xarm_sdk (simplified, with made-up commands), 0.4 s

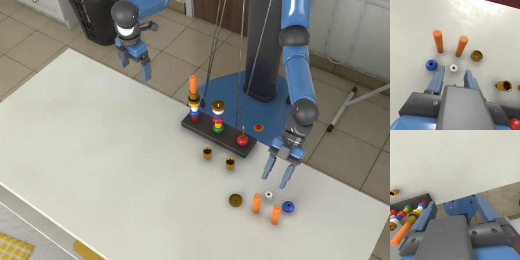R 638 2 206, 0 0 -100, 0 -100 0, 94. L 612 549 65, 70 9 -71, 13 -99 0, 48. Camera 1276 889 1217, -44 -44 -78, -67 74 -4
right.set_servo_cartesian([638.2, 2.0, 206.1, 180.0, 0.0, 0.0])
right.set_gripper_position(850)
left.set_servo_cartesian([611.8, 548.9, 64.9, -179.9, -45.1, 7.1])
left.set_gripper_position(437)

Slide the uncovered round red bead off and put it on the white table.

right.set_servo_cartesian([638.2, 2.0, 206.0, 180.0, 0.0, 0.0])
left.set_servo_cartesian([586.1, 528.9, 70.3, -179.9, -45.1, 7.1])
